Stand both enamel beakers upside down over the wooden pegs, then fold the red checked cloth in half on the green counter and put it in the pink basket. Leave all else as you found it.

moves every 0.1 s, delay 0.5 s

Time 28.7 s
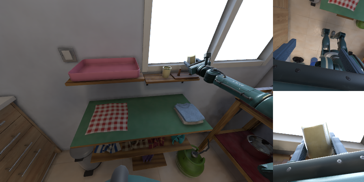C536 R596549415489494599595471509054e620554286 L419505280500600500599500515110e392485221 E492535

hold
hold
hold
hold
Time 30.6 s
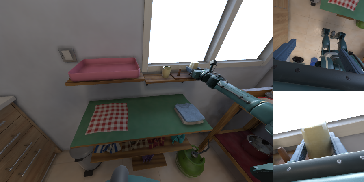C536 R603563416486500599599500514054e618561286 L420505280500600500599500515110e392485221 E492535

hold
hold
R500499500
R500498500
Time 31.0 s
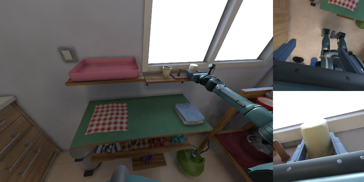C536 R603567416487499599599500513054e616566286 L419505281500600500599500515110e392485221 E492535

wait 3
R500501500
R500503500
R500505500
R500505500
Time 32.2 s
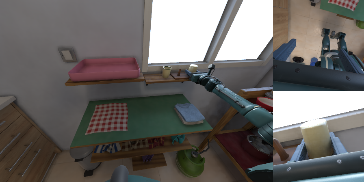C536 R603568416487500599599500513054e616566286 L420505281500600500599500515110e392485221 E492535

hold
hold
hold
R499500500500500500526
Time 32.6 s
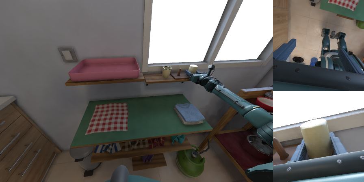C536 R603568416487499599599500513054e616567286 L420505281500600500599500515110e392485221 E492535

hold
hold
hold
hold
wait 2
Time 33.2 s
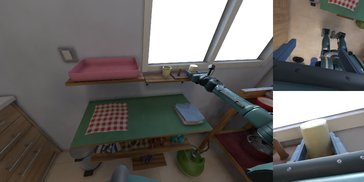C536 R603568416487499599599500513059e616567286 L419505280500600500599500515110e392485221 E492535

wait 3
R501501500
hold
hold
R500500499
R500500495
R502500489
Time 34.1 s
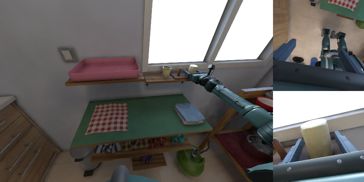C536 R603568416487499599599500513080e616567286 L420505281500600500599500515110e392485221 E492535

R503501479
R503500471
R498499466
R491499466
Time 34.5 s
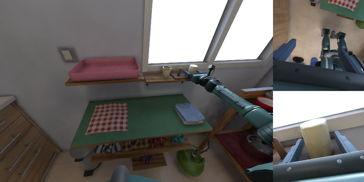C536 R603569416487499599599500513080e616567286 L420505281500600500599500515110e392485221 E492535

R478499471
R466499479499499500500
R454499486e499502501
R446499491500500499500e492508510
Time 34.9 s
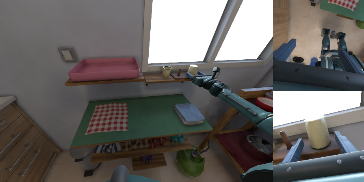C536 R605569405487499599599500513080e621568278 L419505281500600500599500515110e392485221 E492535

R442500493e487513515
R444499495e483515518
R452499501e480515520
R462500507
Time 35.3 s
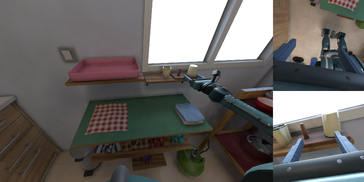C536 R593568393486500599599500514080e626569268 L420505281500600500599500515110e392485221 E492535

R474500514
R485500518
R493500515
R498500510
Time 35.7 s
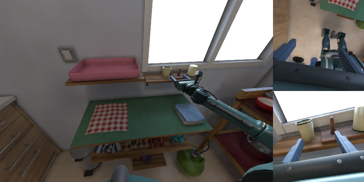C536 R569568391487500599599500513080e621574274 L420505281500600500599500515110e392485221 E492535

R500500505
R500500502
hold
hold
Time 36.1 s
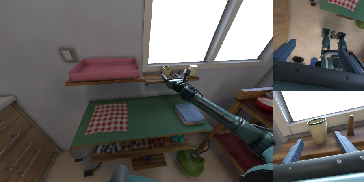C536 R559568397487500599599499513080e612579282 L420505281500600500599500515110e392485221 E492535

R500500503
R500499508
R499498514500500501500
R498497519
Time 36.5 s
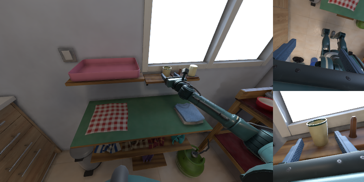C536 R558568399486500599599500514080e610579284 L420505280500600500599500515110e392485221 E492535

R498499522
R497500521
R498500515
R499499509
R500500505
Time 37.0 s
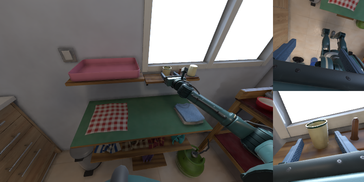C536 R558567403486500599599500514080e608579287 L420505280500600500599500515110e392485221 E492535

hold
R500500500
hold
R500500500500501500460
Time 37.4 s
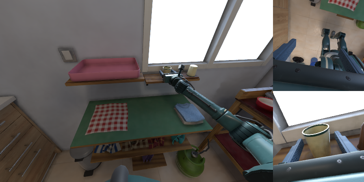C536 R557567411486500599599500514080e602578292 L420505281500600500599500515110e392485221 E492535

R500500500500500500460
R500500500500500500460
R501500500500500500460
R500500500500500500460
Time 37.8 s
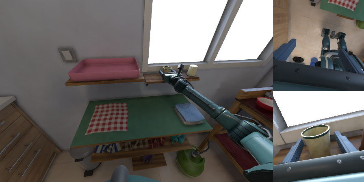C536 R557567413486500599599500514080e601578293 L420505281500600500599500515110e392485221 E492535

R500500500500500500490
R500500500500500500490
R500500500500500500490
hold
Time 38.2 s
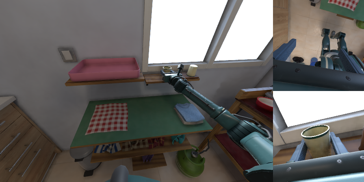C536 R557567413487500599599500513054e601578293 L420505281500600500599500515110e392485221 E492535

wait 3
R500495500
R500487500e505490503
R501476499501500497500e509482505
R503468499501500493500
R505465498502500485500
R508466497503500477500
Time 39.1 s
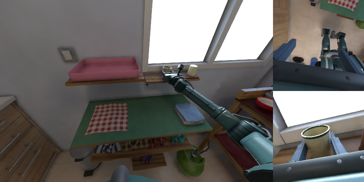C536 R557567413487501599599500513053e601578293 L420505281500600500599500515110e392485221 E492535

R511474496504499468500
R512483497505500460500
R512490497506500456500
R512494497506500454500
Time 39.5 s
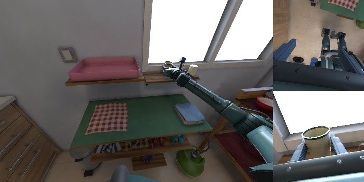C536 R558555412487500599599492513055e604571295 L419505280500600500599500515110e392485221 E492535

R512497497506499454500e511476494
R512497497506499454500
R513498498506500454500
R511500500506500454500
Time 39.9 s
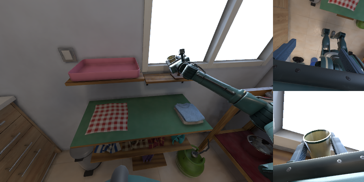C536 R562545411487500599580441511054e611558295 L420505281500600500599500515110e392485221 E492535

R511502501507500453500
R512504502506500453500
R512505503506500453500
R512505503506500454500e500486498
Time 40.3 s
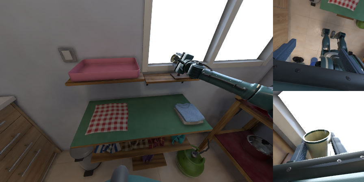C536 R567543410486500599522402503054e616548292 L420505281500600500599500515110e392485221 E492535

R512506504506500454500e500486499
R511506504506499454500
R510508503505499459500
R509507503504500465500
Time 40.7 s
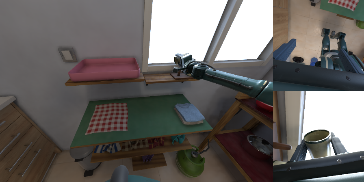C536 R572544410487500599452413494054e618542290 L419505280500600500599500515110e392485221 E492535

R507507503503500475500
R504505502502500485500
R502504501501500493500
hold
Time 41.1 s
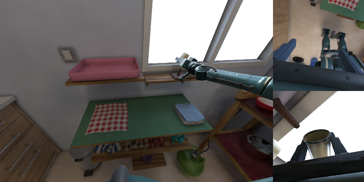C536 R577547412486500599407466487054e618537290 L419505280500600500599500515110e392485221 E492535

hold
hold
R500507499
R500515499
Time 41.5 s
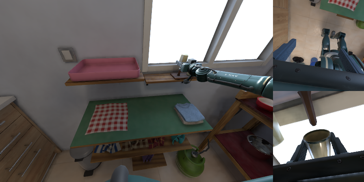C536 R580550413487501599401499487054e618535290 L420505281500600500599500515110e392485221 E492535

R501524500
R501529500
R500526500
R499519500501500499500e497507503
R499510500
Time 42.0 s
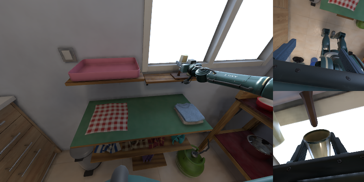C536 R580551413486501599401500486054e618536291 L420505281500600500599500515110e392485221 E492535

R500502500500500500500
hold
hold
hold
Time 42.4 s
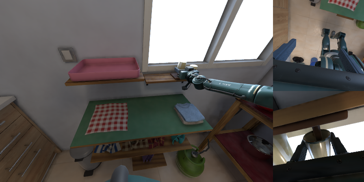C536 R580562413487500599401499487054e617543291 L419505281500600500599500515110e392485221 E492535

R500502500
R500504500
R500505500
R500505500
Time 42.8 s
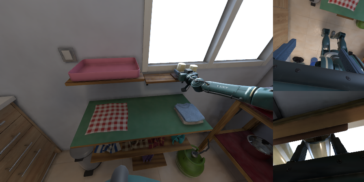C536 R580565413487500599401500487054e617543292 L420505281500600500599500515110e392485221 E492535

R500505500
R500505500
R500505500
R500505500
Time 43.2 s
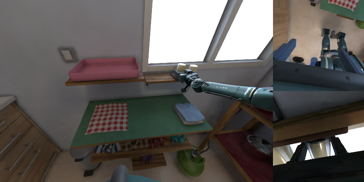C536 R580566413486500599401500486054e617544292 L419505280500600500599500515110e392485221 E492535

R500506500
R500500500
hold
hold
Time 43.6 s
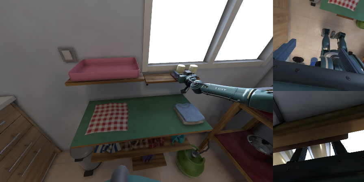C536 R580568413486500599401500486054e616545292 L419505281500600500599500515110e392485221 E492535

hold
hold
hold
R500500500500500500526
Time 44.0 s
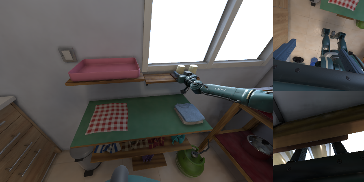C536 R580568413486500599401500486054e616545292 L420505281500600500599500515110e392485221 E492535

hold
hold
hold
hold
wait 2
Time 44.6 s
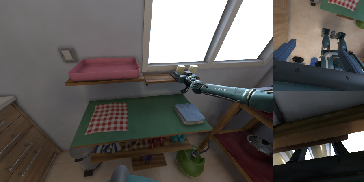C536 R580568413486500599401500486061e616545292 L419505281500600500599500515110e392485221 E492535

hold
R501500494 L499504500501499499460
R502500486 L497510500503499498460
R503500475500501501500 L495518499505498497460
R502501467499501502500 L493525499506497496460
R501502463498502507500 L492533499507497496463
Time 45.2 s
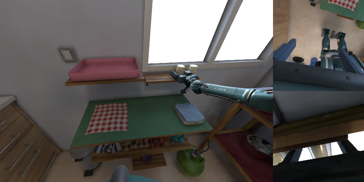C536 R580568413486500599401500486080e616545292 L420505281500600500599500515110e392485221 E492535

R498504463497504513500 L492539499508497495500
R493508468496506521500 L493543500508498495500
R488510475495508527500 L494543500507499496500
R484512481493510532500 L497543501506500497500
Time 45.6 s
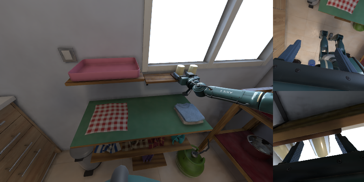C536 R581569405487500599401499487080e620545288 L418511280504600505598496517082e388489219 E492535

R481514484493511535500e494502510 L499544503505501498500
R478516485493512535500 L499544504504501499500
R476517485493512535500 L500544505504501499500
R475519484493513535500 L502543507504502500500
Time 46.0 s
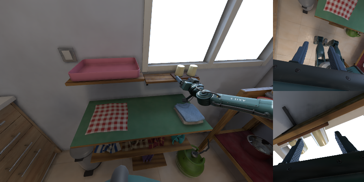C536 R580571390494503600404474495080e627545279 L415529280510598517597486519050e377507214 E492535

R473519484492515534500 L503543509503502501500
R471521484490516533500 L503542511503502501500
R469522484490517532500e478511523 L503542513504501501500e506535500
R468522483490519531500 L503541515504501502500e505524496
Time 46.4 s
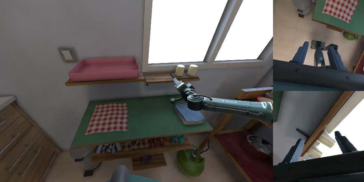C536 R571578382507515599431429515080e624546282 L415549282513596525597482517050e369530215 E492535

R467522482489520531500 L504540517504501503500e504514497
R466523481488521529500 L505539520503501503500e500502500
R464523479488521528500 L504537522503500503500e498493504
R462522479488521527500 L503534524504500504500e501506512
